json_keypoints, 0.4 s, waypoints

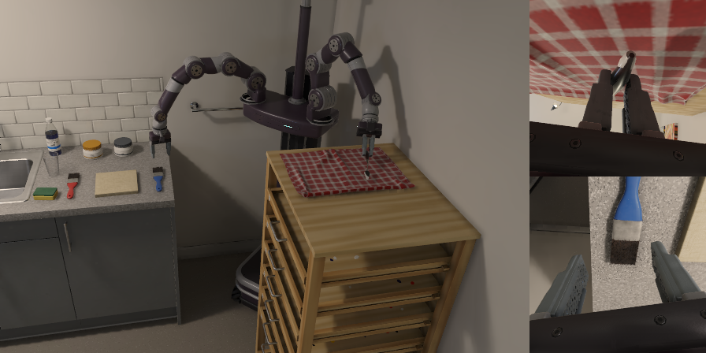R 433 -481 145, -3 -7 -100, 87 -50 1, 68. L 289 510 417, 63 30 -72, -43 90 0, 16. Camera 1979 1026 1334, -74 -43 -52, -53 85 5
{"right": {"points": [436.6, -473.0, 264.6, 394.5, -459.2, 144.7, 470.7, -503.4, 145.2]}, "left": {"points": [213.3, 474.2, 503.4, 281.1, 526.7, 417.5, 296.7, 493.8, 417.5]}}

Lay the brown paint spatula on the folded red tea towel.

{"right": {"points": [436.7, -472.9, 264.6, 394.5, -459.2, 144.7, 470.8, -503.3, 145.2]}, "left": {"points": [213.1, 474.4, 496.6, 281.5, 525.6, 410.8, 295.9, 495.2, 410.7]}}
